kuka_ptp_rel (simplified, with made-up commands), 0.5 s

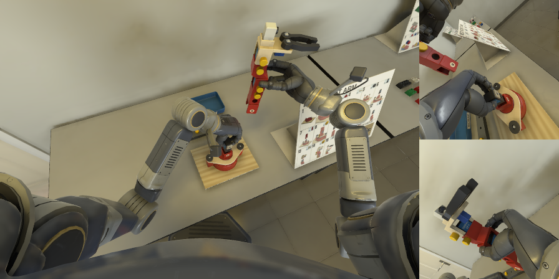R joints 73 31 -66 101 103 -53 28, 498 -132 1095, 2 100 1, 100 -2 -1, 42, tips 15 14 124, 24 72 125, 6 72 126, -10 43 56, -22 42 51. L joints -11 18 -21 104 26 -87 -27, 395 -53 889, 1 -1 -100, -41 91 -2, 19, tips 15 -29 124, 24 -62 125, 7 -62 125, -10 -43 56, -22 -42 51. Torso joints 596. Base. Head 2 61. Camera 99 1 1439, 48 2 -88, 3 -100 0

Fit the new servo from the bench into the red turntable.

R: GRIP(27.4)
L: PTP_REL {A1 0.28, A2 -0.01, A3 0.23, A4 -0.83, A5 0.63, A6 -0.03, A7 -0.82}
L: GRIP(3.7)
